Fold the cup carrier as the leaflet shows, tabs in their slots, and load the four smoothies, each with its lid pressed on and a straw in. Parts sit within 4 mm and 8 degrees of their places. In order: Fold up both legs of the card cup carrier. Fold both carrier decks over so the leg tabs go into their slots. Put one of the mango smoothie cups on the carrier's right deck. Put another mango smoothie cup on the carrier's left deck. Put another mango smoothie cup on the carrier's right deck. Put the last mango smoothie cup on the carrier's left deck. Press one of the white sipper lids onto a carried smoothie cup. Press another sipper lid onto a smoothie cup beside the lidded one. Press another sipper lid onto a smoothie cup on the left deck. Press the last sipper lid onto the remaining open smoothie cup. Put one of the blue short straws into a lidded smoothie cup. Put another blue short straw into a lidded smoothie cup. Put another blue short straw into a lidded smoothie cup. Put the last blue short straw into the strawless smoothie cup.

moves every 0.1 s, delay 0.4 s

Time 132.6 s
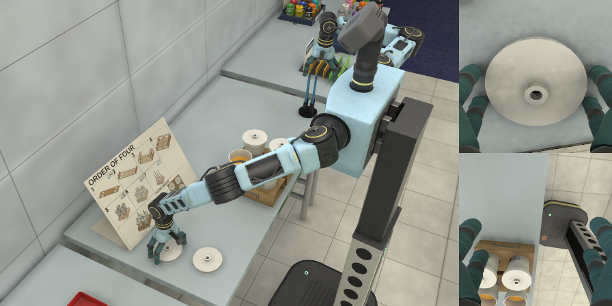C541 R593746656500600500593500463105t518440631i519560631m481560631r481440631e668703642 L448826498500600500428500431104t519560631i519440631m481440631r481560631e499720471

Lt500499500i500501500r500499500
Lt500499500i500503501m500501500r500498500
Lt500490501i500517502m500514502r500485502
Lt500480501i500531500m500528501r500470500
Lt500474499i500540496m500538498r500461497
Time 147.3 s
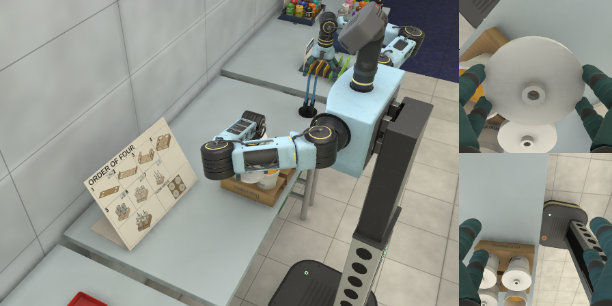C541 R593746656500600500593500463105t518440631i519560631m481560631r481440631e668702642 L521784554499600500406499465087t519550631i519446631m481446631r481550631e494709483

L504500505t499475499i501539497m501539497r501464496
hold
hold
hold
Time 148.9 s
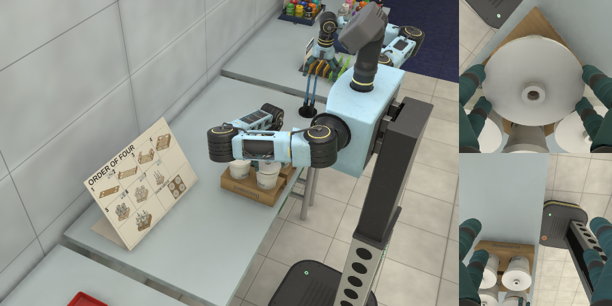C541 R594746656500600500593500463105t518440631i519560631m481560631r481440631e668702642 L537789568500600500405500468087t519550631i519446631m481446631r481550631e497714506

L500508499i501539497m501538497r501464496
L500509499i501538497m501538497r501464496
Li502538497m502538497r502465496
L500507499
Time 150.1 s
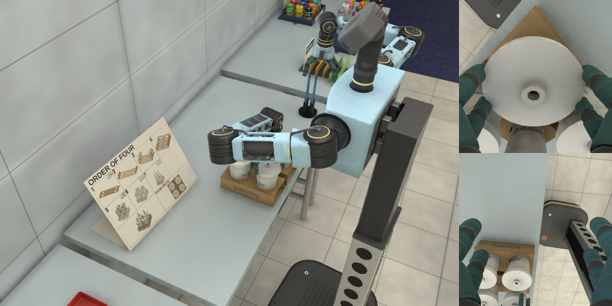C541 R593746656500600500593500463105t518440631i519560631m481560631r481440631e668702642 L537792568500600500405500468087t519550631i519447631m481446631r481550631e498716506

L500502499
L500501499
hold
hold
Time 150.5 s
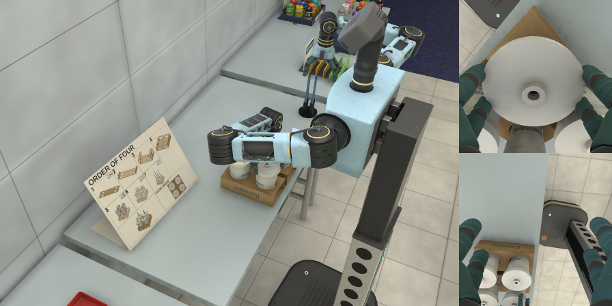C541 R594746656500600500593500463105t518440631i519560631m481560631r481440631e668702642 L536792568500600500405500468087t519550631i519446631m481446631r481550631e498716506

hold
Rt500498500i500501500m500502500r500498500
Rt500496500i500504500m500504500r500496500
Rt500495500i500505500m500505500r500495500
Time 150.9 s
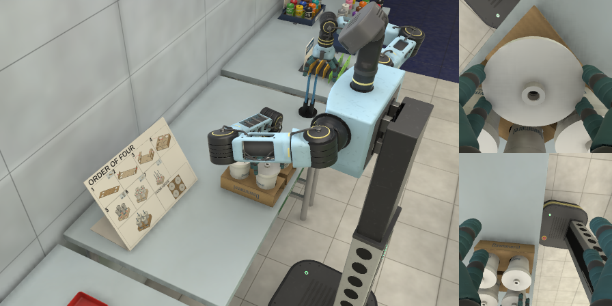C541 R594746656500600500593500463105t518440631i519560631m481560631r481440631e668702642 L536792568500600500405500468087t519550631i519446631m481446631r481550631e498716506

Rm500504500r500496500
hold
Ri500501500
hold
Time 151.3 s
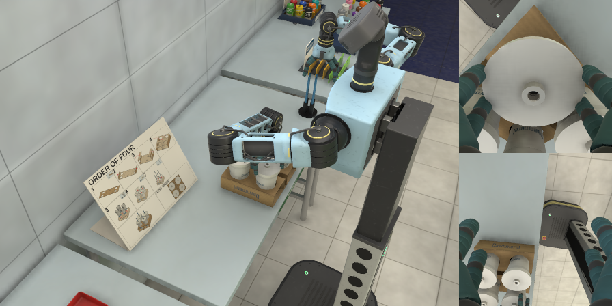C541 R594746656500600500593500463110t518437631i519563631m481563631r481437631e668702642 L536792568500600500405500468087t519550631i519446631m481446631r481550631e498716506

hold
Rt500512500i500488500m500488500r500512500 Lt500487500i500520501m500520501r500482500
Lt500501500i500501500m500501500r500501500
Rt500511500i500489500m500489500r500511500 Lt500502500i500498500m500498500r500502500
Rt500511499i500489499m500489499r500510499 Lt500504500i500496500m500496500r500504500
Rt500511500i500489500m500489500r500511500 Lt500510500i500492500m500491500r500509500
Rt500511500i500489500m500489500r500511500 Lt499510500i500492500
Rt500512500i500488500m500488500r500512500 Lt499505500i500497500m500497500r500506500
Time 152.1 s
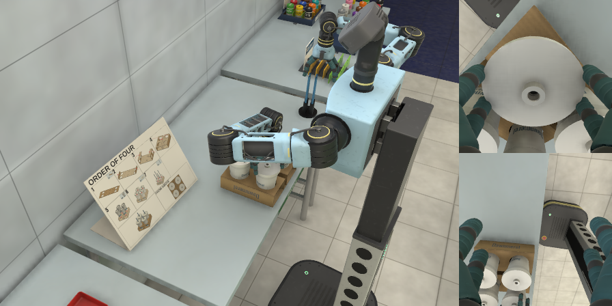C541 R594746656500600500593500463098t518443632i519558632m481558632r481442632e668702642 L536793568500600500405500468089t519551630i519446630m481446631r481551631e498716506

Rt500512500i500488500m500488500r500511500 Li500502500m500502500r500502500
Rt500512500i500488500m500488500r500511500 Li500503501m500503501
Rt500512500i500488500m500488500r500512500
Rt500512500i500488500m500488500r500512500
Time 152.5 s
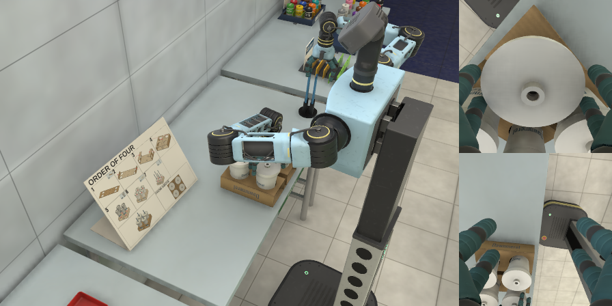C541 R593746656500600500593500463074t518456631i519546631m481546631r481454631e668702642 L536793568500600500405500468106t519560631i519438630m481438630r481559631e498716506

Rt500505500i500488500m500488500r500512500
Rt500505500i500494500m500494500r500506500
Rt500503500i500494500m500494500r500506500
Rt500506499i500493498m500493498r500508498
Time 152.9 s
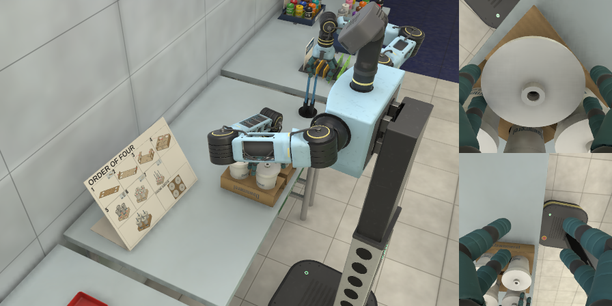C541 R594746656500600500593500463046t518471631i519533631m481533631r481467631e668702642 L536793568500600500405500468105t518560631i519439631m481439631r481561631e498716506

Rt500501500i500498500m500498500r500502500
R501501504500502500500m500499500r500501500 L501493499
R503504513500505500500t500499500 L501482499
R506507527500509500500 L498467495
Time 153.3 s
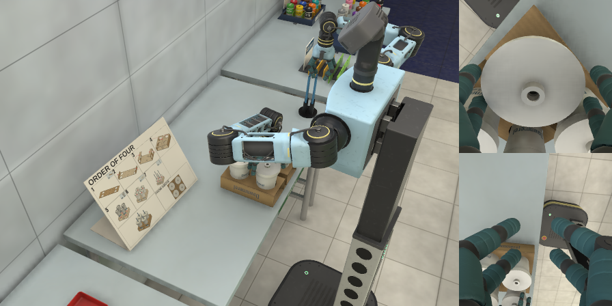C541 R593746656500600500593500463028t518478631i519523631m481523631r481477631e668702642 L536793568500600500405500468105t518560631i519440631m481440631r481561631e498716506

R509511541501512501500 L494455488
R512514551501516501500 L487451476
R514516558501518500500 L478457460e491473453
R514516561501519500500 L471465448e493475436
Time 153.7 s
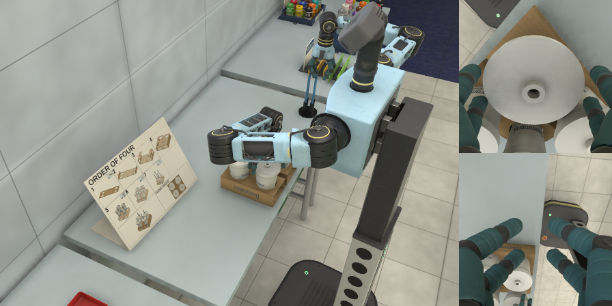C541 R594746657500600500592500462024t518480631i519520631m481520631r481480631e668702642 L536791568500600500405500468105t518560631i519440631m481440631r481561631e497715506

R514516563501519500500 L467472441
R514517564502520500500 L465475438
R515518564502520500500 L465476437
R515520561502520500500 L465476436
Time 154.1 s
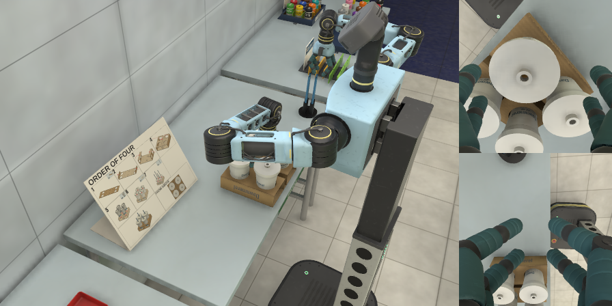C541 R597751672500600499586500449024t518480631i519520631m481520631r481480631e667702643 L533777563500600501405500468105t518560631i519440631m481440631r481561631e495708497

R513522555502519500500 L465476436
R510524542502517500500 L465476436
R507525527502514500500 L464476436
R504520514502510500500 L464477436
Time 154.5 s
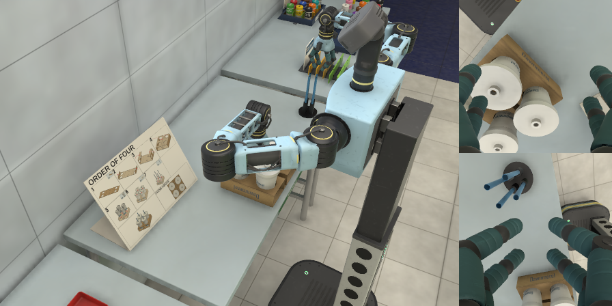C541 R601756692500600499573499432024t518480631i519520631m481520631r481480631e662701646 L522769545500600501405501468105t518560631i519440631m481440631r481561631e495702473

R502512505 L464477436
R501505501 L464477435
L464476436
L465477438
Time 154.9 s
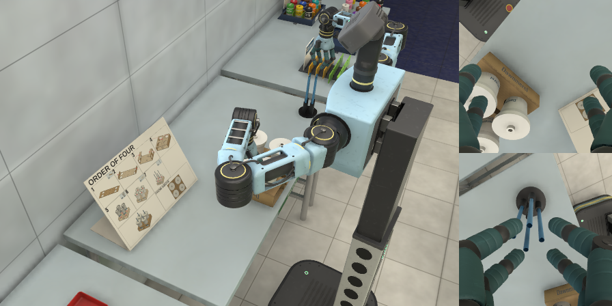C541 R604764707500600499559499419024t518480631i519520631m481520631r481480631e655701650 L511761526500600501405501468105t518560631i519440631m481440631r481561631e506700449

R500500499 L467478441e537506478
L472481448e529508485
L477485457
L485490470
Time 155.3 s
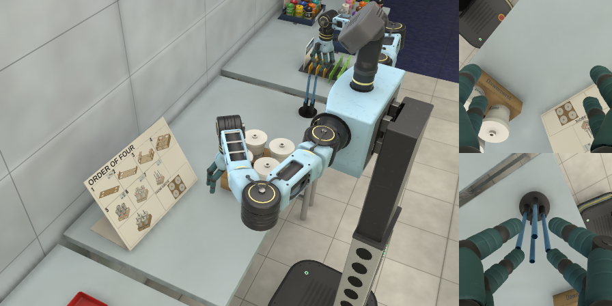C541 R605767708500600500555500417024t518480631i519520631m481520631r481480631e655702651 L500754507500600501405501468105t518560631i519440631m481440631r481561631e522701433

L491494482
hold
hold
hold
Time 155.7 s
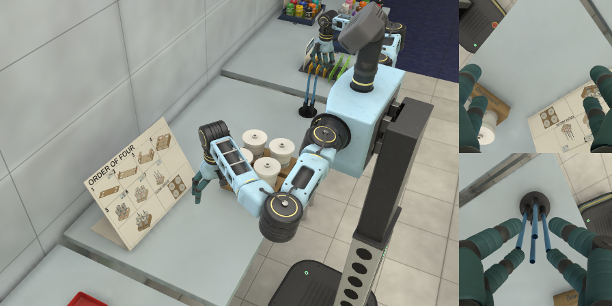C541 R605767708500600500555500417024t518480631i519520631m481520631r481480631e655702651 L490748491500600501405501468105t518560631i519440631m481440631r481561631e532703427

hold
R502507500500503499500
R503516500500505499500
R503525501500505499500 L501500499
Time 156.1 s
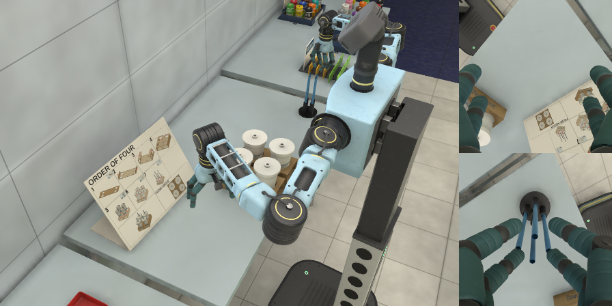C541 R605767708500600500555500417024t518480631i519520631m481520631r481480631e655702651 L488746486500600500405500468105t518560631i519440631m481440631r481561631e534703426

R503530500500504500500
R502529500
R502524499
R501515499
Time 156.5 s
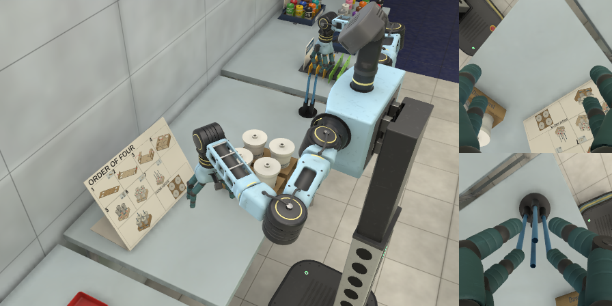C541 R605770709500600500553500415024t518480631i519520631m481520631r481480631e654702651 L488746486500600500405500468105t518560631i519440631m481440631r481561631e534703426

hold
hold
R501500499
hold
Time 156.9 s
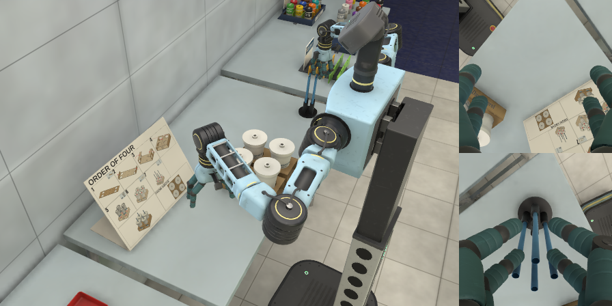C541 R606779709501600500550500414024t518480631i519520631m481520631r481480631e652703652 L488746486500600500405500468105t518560631i519440631m481440631r481561631e534703426

hold
Rt500504500i500495500m500495500r500505500
hold
Rt500504500i500494500m500495500r500505500
Rt500504500i500494500m500495500r500505500
Rt500504500i500494500m500495500r500505500
Rt500504500i500494500m500495500r500505500
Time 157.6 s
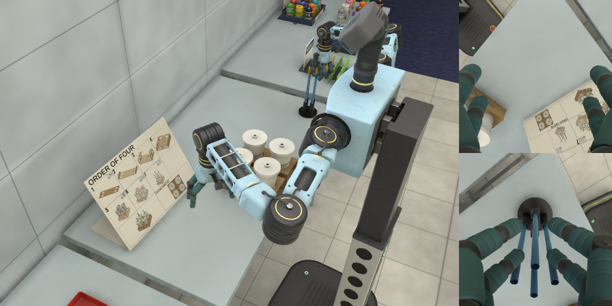C541 R606780709500600500550500414023t518481631i519520631m481519631r481481631e652704652 L488746486500600500405500468105t518560631i519440631m481440631r481561631e534703426

Rt500504500i500494500m500495500r500505500
Rt500504500i500494500m500497500r500503500
Rt500504501i500495500m500500499r500500499
Rt500504500m500500499r500500499
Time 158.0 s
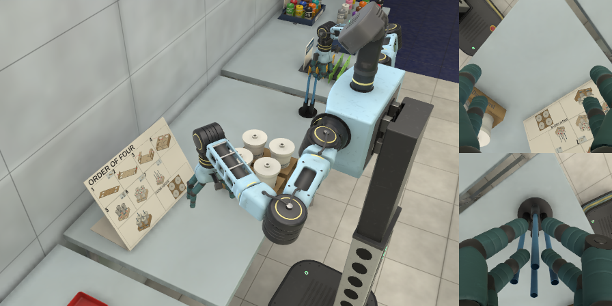C541 R606780709500600500550500414010t518486631i519513631m481513631r481487631e652704652 L488746486500600500405500468105t518560631i519440631m481440631r481561631e534703426

Rt500505500
Rt500503498i500495497m500494498r500507498
Ri500494497m500493498
Rr500507498
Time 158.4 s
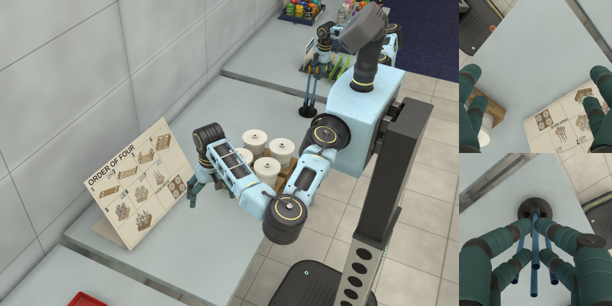C541 R606780709500600500550500414000t518491631i519506631m481511632r481489632e652704652 L488746486500600500405500468105t518560631i519440631m481440631r481561631e534703426

hold
hold
R501488499
R501474499
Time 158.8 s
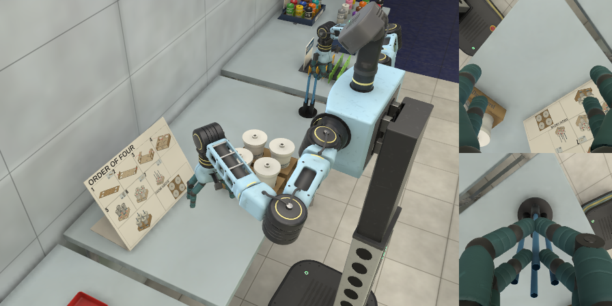C541 R606780709500600500550500414000t518493631i519505631m481511631r481489631e652704652 L488746486500600500405500468105t518560631i519440631m481440631r481561631e534703426

R500456499
R501444498
R507437495
R513436488
R520445474t500502499
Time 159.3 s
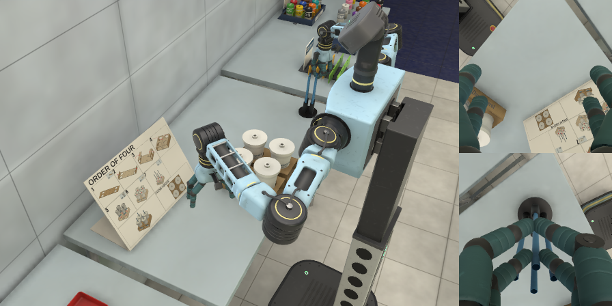C541 R606777709500600500550500414000t518492631i519505631m481511631r481490631e653703651 L488746486500600500405500468105t518560631i519440631m481440631r481561631e534703426

R520457458
R506471445i500496498
R487480439
R469487438e507501496
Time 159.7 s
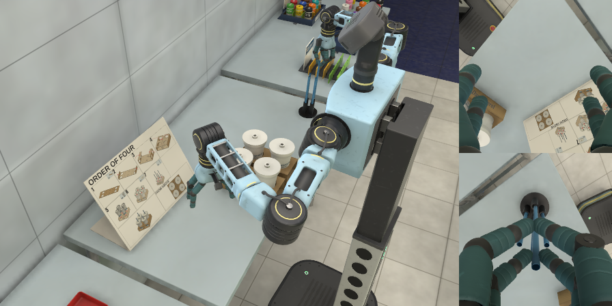C541 R607759708500600501550501414000t518492631i519505631m481511631r481490631e657701649 L488746486500600500405500468105t518560631i519440631m481440631r481561631e534703426

R459491440e496502504
R453493442e488502509
R452493442
R452494442t500502499
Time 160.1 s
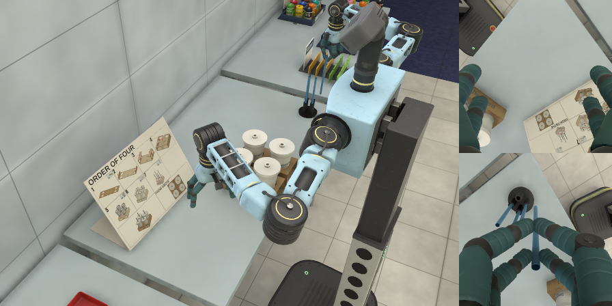C541 R610748694500600501550501414000t518492631i519505631m481511631r481490631e667700643 L488746486500600500405500468105t518560631i519440631m481440631r481561631e533703426

R452494441
R452494441
R451494442
R451494442
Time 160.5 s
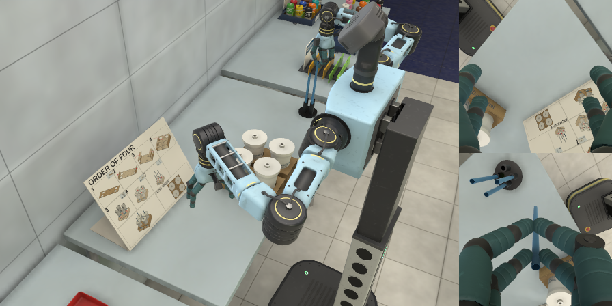C541 R596745676501600501550501414000t518492631i519505631m481511631r481490631e665700645 L487746486500600500405500468105t518560631i519440631m481440631r481561631e533703426

R451494442
R452494442e444495516
R452494441e440493514
R452494441
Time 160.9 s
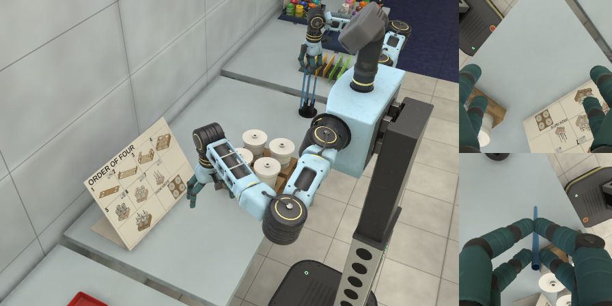C541 R581743659501600501550501414000t518492630i519505631m481511631r481490631e655700650 L488746486500600500405500468105t518560631i519440631m481440631r481561631e533703426

R452493442
R452494442
R451494442t500501499
R451494441
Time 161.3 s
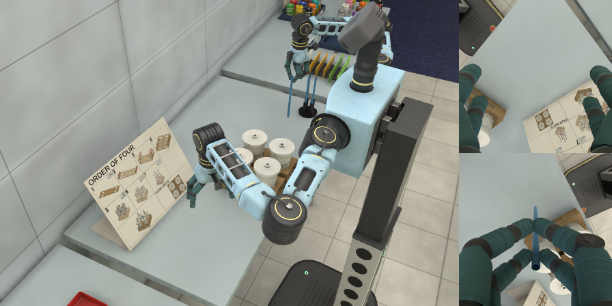C541 R565741641501600501550500414000t518492630i519505631m481511631r481490631e639699656 L488746486500600500405500468105t518560631i519440631m481440631r481561631e534703426

R452494441i500497498e429490481
R452493441
R452493442
R452494442499500501500
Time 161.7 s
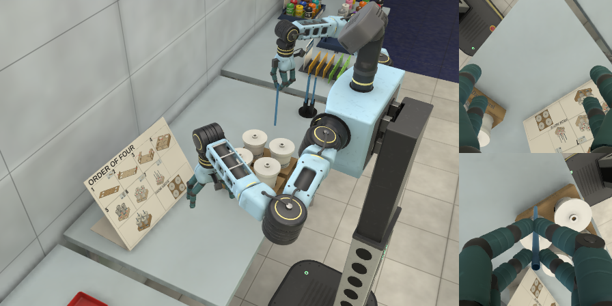C541 R550739624501600501550500414000t518492630i519505631m481511631r481490631e617697657 L487746486500600500405500468105t518560631i519440631m481440631r481561631e534703426

R453495443
R455496445t500502500
R459499450
R470507462
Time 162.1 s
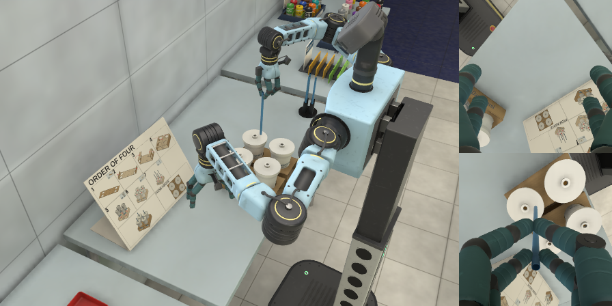C541 R534737607501600501550500414000t518491630i519505630m481511631r481490631e595694650 L487746486500600500405500468105t518560631i519440631m481440631r481561631e534703426

R481514475
R491514487i500496499
hold
hold
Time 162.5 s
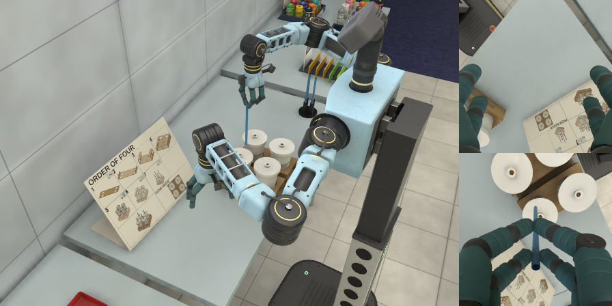C541 R519736590502600500550500414000t518491630i519505630m481511631r481490631e577692638 L487746486500600500405500468105t518560631i519440631m481440631r481561631e534703426

hold
hold
hold
hold
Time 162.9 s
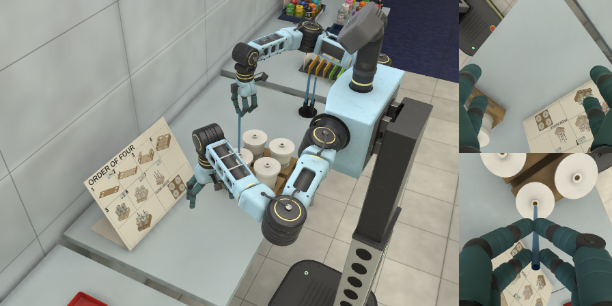C541 R514740584501600500550500414000t518492631i519505631m481511631r481490631e572693633 L487746486500600500405500468105t518560631i519440631m481440631r481561631e534703426

hold
R505503503
R508506505
R508507505
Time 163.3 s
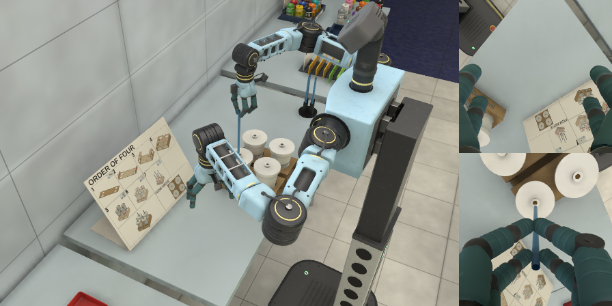C541 R514740583500600500550500414000t518491631i519505631m481511631r481490631e572693633 L487746486500600500405500468105t518560631i519440631m481440631r481561631e534703426

R506505504
R504504502
R503504501
R502505500
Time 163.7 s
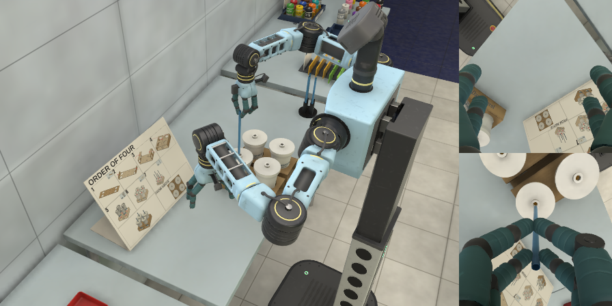C541 R515741584500600500550500414000t518491631i519505631m481511631r481490631e573694633 L487746486500600500405500468105t518560631i519440631m481440631r481561631e534703426

R502505500
hold
hold
hold
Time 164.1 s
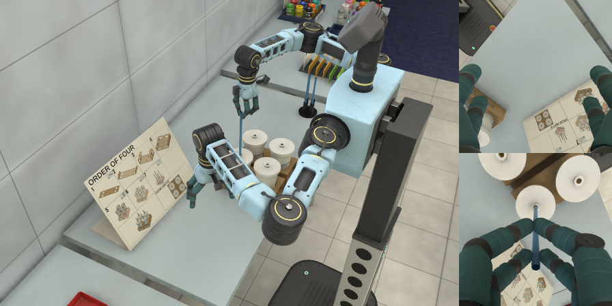C541 R516743585500600500550500414000t518491631i519505631m481511631r481490631e574694634 L487746486500600500405500468105t518560631i519440631m481440631r481561631e534703426

hold
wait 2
R502499501
hold
hold
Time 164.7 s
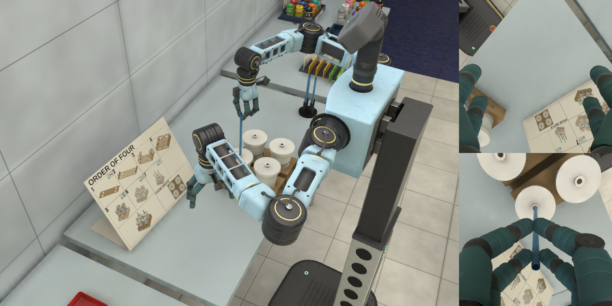C541 R516744585500600500550500414000t518491631i519505631m481511631r481490631e574695635 L487746486500600500405500468105t518560631i519440631m481440631r481561631e534703426

R502508501
R501518501
R502531501500500501500
R502541501
R503549501t500502499
R503553500
R503551500
R502546500
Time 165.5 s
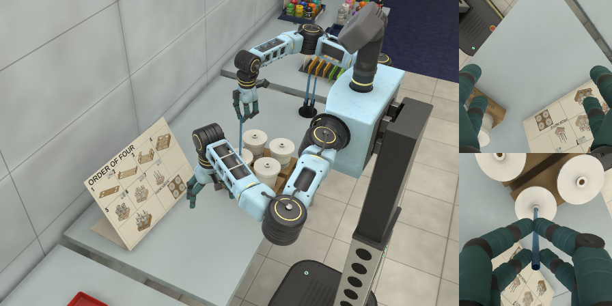C541 R516748585500600500550500414000t518491631i519505631m481511631r481490631e574697635 L487746486500600500405500468105t518560631i519440631m481440631r481561631e534703426

R502536500
R502527500
R502517500
R502511500
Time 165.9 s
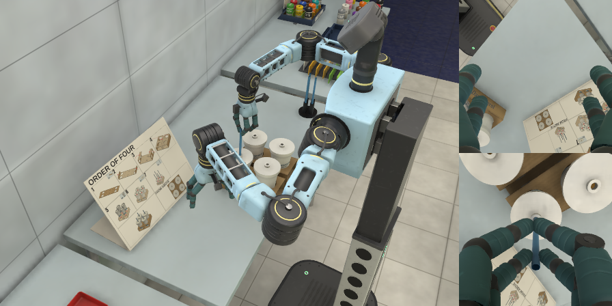C541 R516764585500600500550500414000t518492630i519505631m481511631r481490631e574704635 L487746486500600500405500468105t518560631i519440631m481440631r481561631e534703426

hold
hold
hold
hold
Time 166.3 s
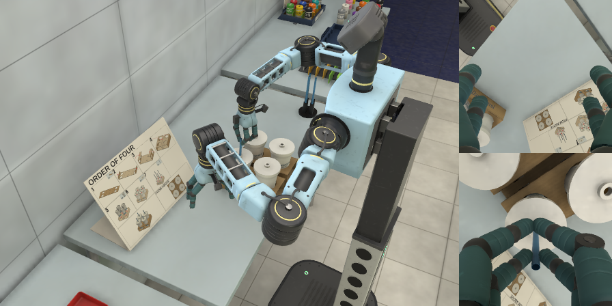C541 R516774585500600500550500414000t518492630i519505631m481511631r481490631e574709635 L487746486500600500405500468105t518560631i519440631m481440631r481561631e534703426

Ri500497498
Rt500499500i500501499m500498499r500502499
Rt500492500i500510500m500504499r500496499
Rt500488501i500515501m500509500r500491500
Ri500514501m500509500r500491500
hold
